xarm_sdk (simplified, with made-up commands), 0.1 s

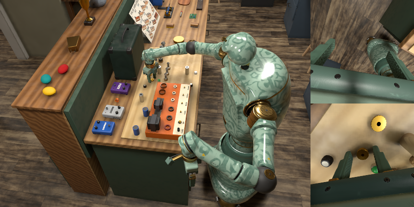R 542 -455 827, 0 0 -100, -72 -70 0, 44. L 440 399 1043, 0 0 -100, 0 -100 0, 110. Base. Camera 555 954 2079, -1 -68 -73, -99 10 -8
right.set_servo_cartesian([541.9, -455.0, 827.1, 180.0, -0.2, -45.9])
right.set_gripper_position(339)
left.set_servo_cartesian([439.7, 399.4, 1042.8, 180.0, 0.1, 0.0])
left.set_gripper_position(850)
base.move(0.0, 0.0, 0.0)

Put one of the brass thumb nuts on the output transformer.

right.set_servo_cartesian([541.6, -455.0, 827.4, 180.4, 0.1, -45.9])
right.set_gripper_position(92)
left.set_servo_cartesian([439.9, 399.7, 1042.6, 180.0, 0.1, 0.1])
base.move(0.1, 0.1, 0.0)
